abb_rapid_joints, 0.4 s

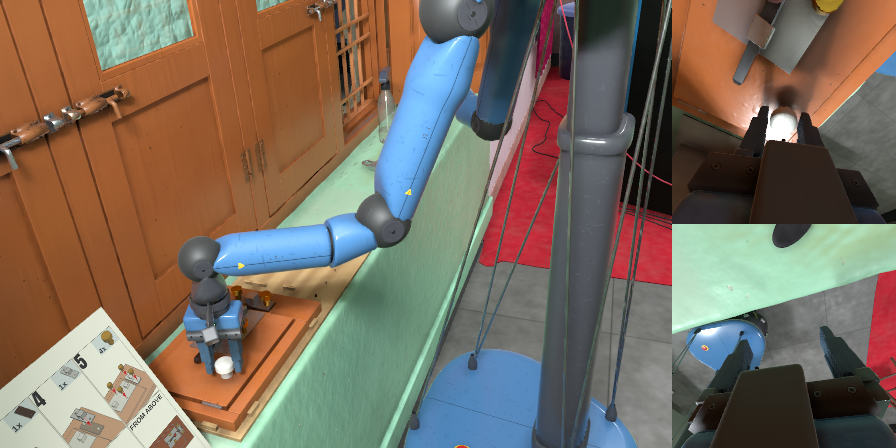R joints 42 9 103 0 -112 -41, 379 -481 133, 0 0 -100, 0 -100 0, 94. L joints 45 17 81 0 -97 -107, 408 538 69, 1 0 -100, -89 -46 -1, 41. Torso joints 662. Base. Camera -230 1166 791, 45 -76 -47, -88 -47 -9
T_ROB_R: MoveAbsJ [41.6,8.7,103.1,0.1,-111.8,-41.5], vmax, fine, tool0;
T_ROB_R: g_MoveTo 94.0;
T_ROB_L: MoveAbsJ [44.6,16.6,80.7,0.2,-97.0,-107.3], vmax, fine, tool0;
T_ROB_L: g_MoveTo 41.3;
Set_torso [661.9];
Set_base [0.0,0.0,0.0];

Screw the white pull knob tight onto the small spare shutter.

T_ROB_L: MoveAbsJ [44.5,16.7,80.6,0.1,-97.3,-52.1], vmax, fine, tool0;
